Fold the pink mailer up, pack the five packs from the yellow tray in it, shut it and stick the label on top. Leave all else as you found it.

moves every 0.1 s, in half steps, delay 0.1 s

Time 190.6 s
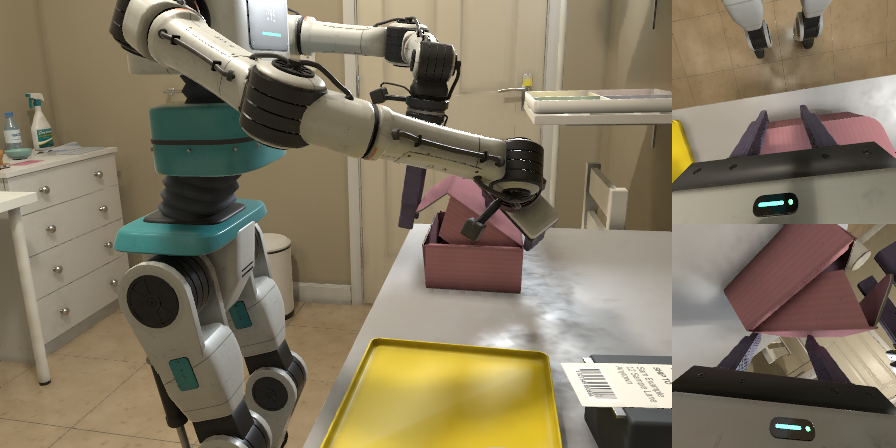C515 R572567489523550583444437554082e486511419 L531569498487599505527499596060e538491570

L478468506505498518500
L463438510510500533500
L466420509510500537500
L483424504506500527500
L503440499502500510500
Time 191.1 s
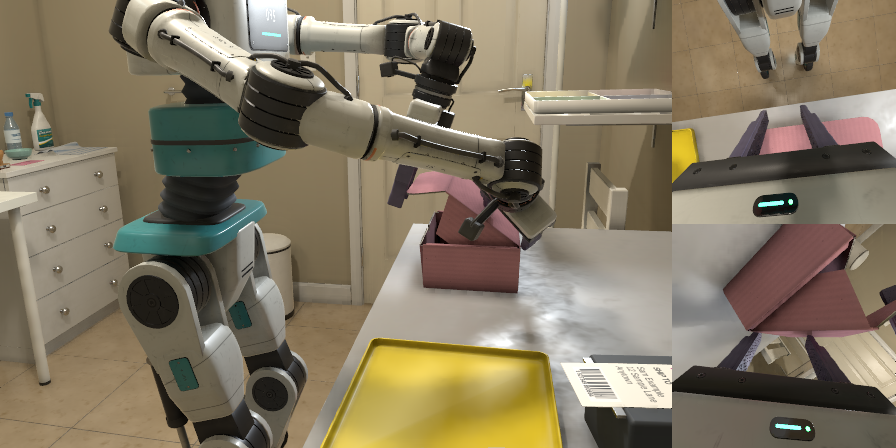C515 R571567489523550584445436553082e485511419 L525556500467594510526499596060e538490569

L509466500495500481500
L507488499489500460500
L503496499491500470500e506472520
hold
hold
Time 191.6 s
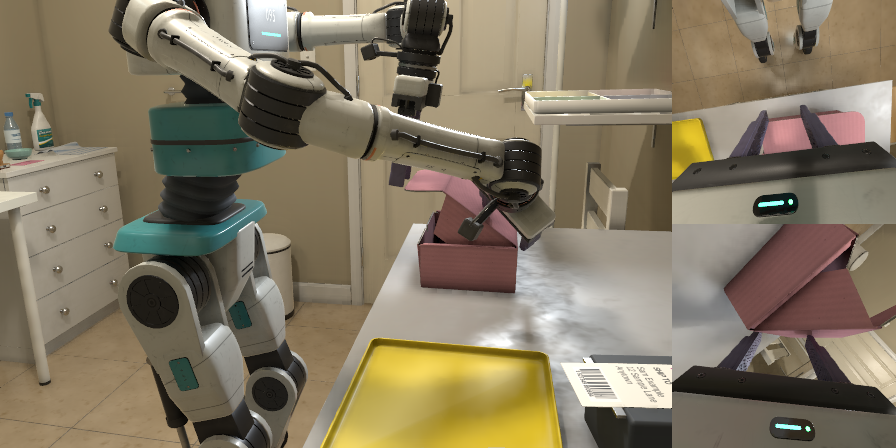C515 R571567490522550584445436553082e485511419 L526549500484599505526499596060e539483572

hold
L509508500501500503500
L519516497
L522530494498500490500
L522542494495500476500
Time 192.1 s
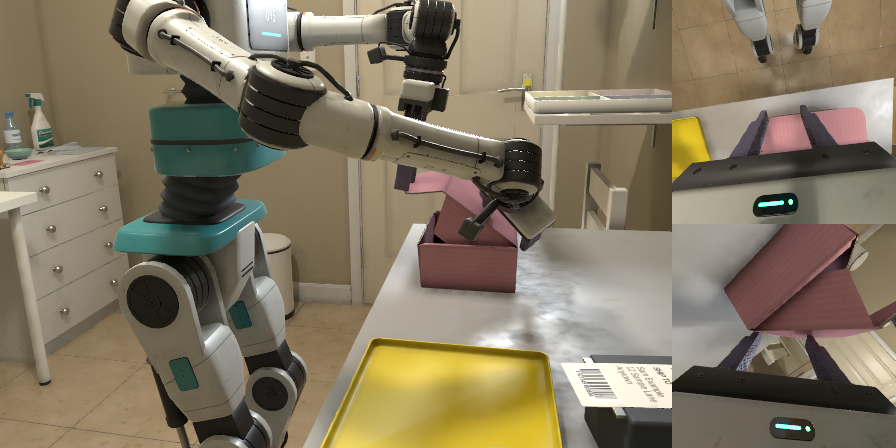C515 R571567489522550584445436553082e485511419 L530553499485599505526499596060e539484571

L524546495492498468500
L531540494491498466500
L536532492491500466500
R500502500 L537524490493500466500
R499510502 L527518494493500475500e499492493
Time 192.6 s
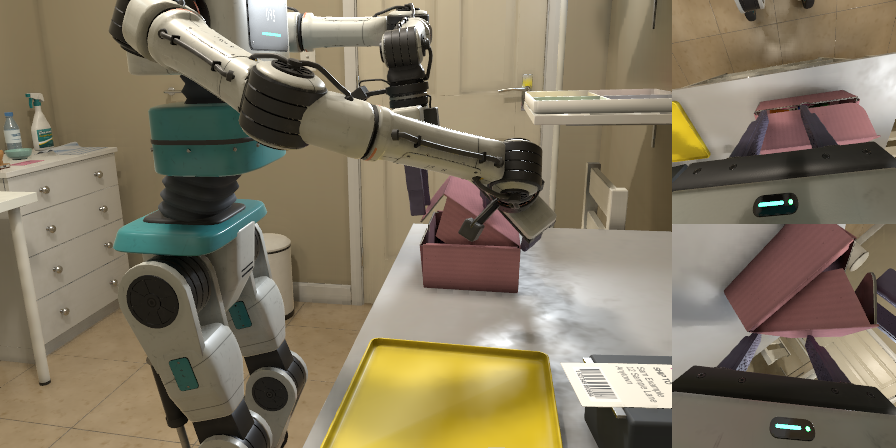C515 R571567489522550583445436553082e486511419 L536562497513599498526499597060e539485573

R499520502 L512516497496500485500
R497524501 L507518499497500492500
R497524501 L503522499498500495500
R497522501 L502520501
R495522502 L497514503
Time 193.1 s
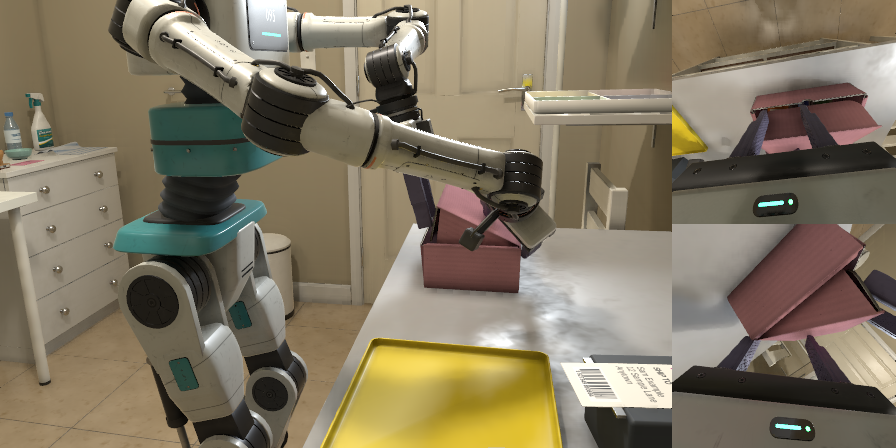C515 R571571490523550584445436553082e486513421 L538568497524597494526499597060e539485572

R496522500 L488506503502500501500
R496526500 L478498506501500503500
R496530500 L471490507501500507500
R497528501 L468486508502500510500
R498526499 L475482507502500510500
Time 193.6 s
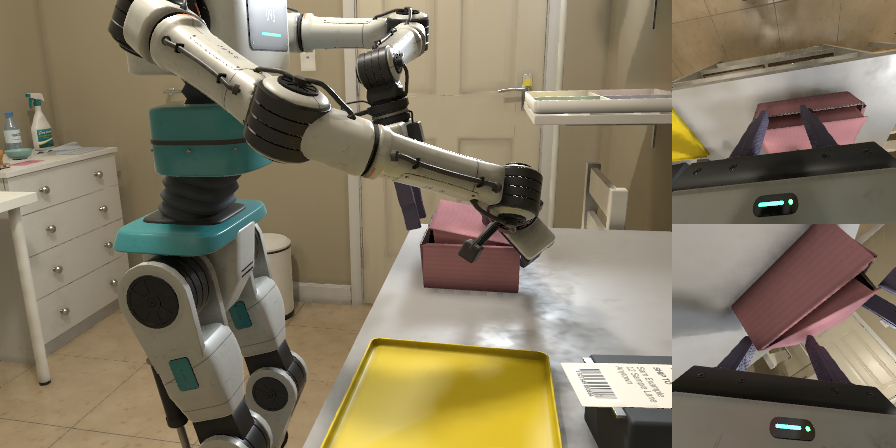C515 R571575490522549584445435553082e486516423 L532567498520598496526499597060e539486573

R498524499 L483482504503500508500
R498518499 L493488501502500505500
hold
hold
hold
hold
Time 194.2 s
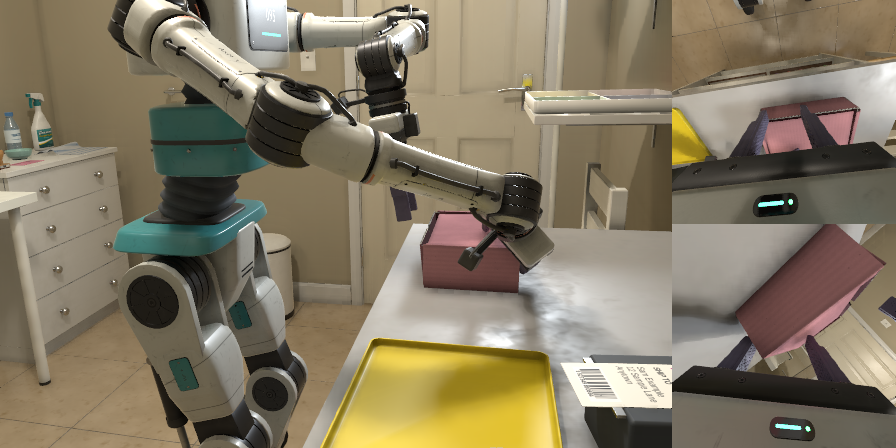C515 R571577490522549584445435553082e487517424 L530564499516599497526499597060e539485573

R498502499e501488494
R498492499
R501476492
R504460480
R501456457
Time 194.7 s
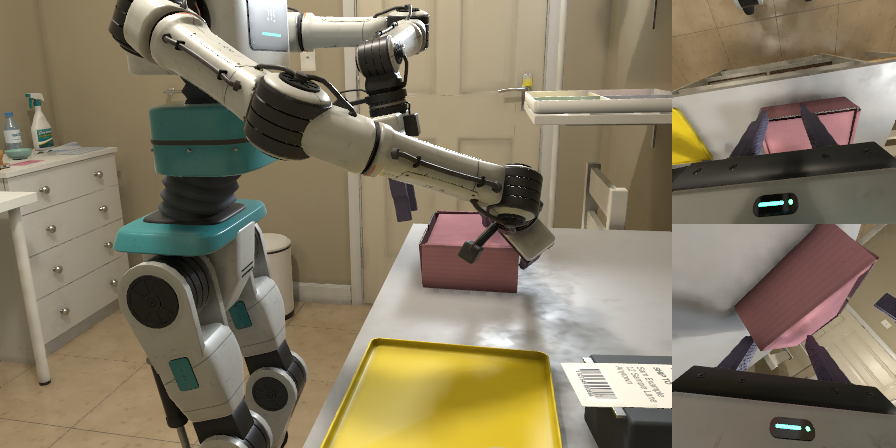C515 R571574489522550584445436553082e486514422 L530564499516599497526499597060e539485573

R494458434498500499500 L502500501
R485458413491498496500 L508498506501500503500
R479458402479496489500e464450447 L516496509
R470472408461492479500e452438440 L525494513502500505500
R460490422445488472500 L532492516501500507500
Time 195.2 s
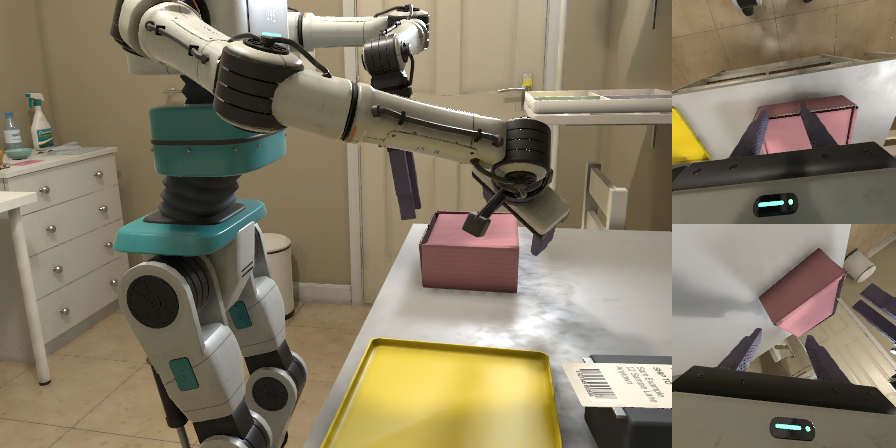C515 R567563467525559577440447560082e480505412 L532564500514599497526499597060e539485574

R459498428437488468500 L538490519501500507500
R461496429436488466500 L537490520501500507500
R461496429436486466500 L540492519502500505500
R461494429436486468500 L540492519502498505500
R462492431436488468500 L540492518e502488516
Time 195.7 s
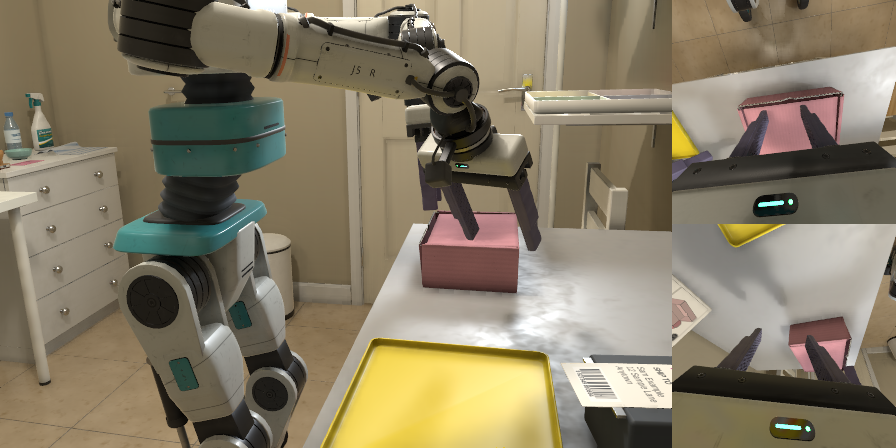C515 R556562447541584536425508566082e461490398 L543561505508600499526499597060e540484581

R463490429436488468500 L544494519502500501500
R463488429436486468500 L543496516
R464486428436486468500 L544498515
R466484422438488467500 L544500515499500497500
R469484415446488468500 L544500515
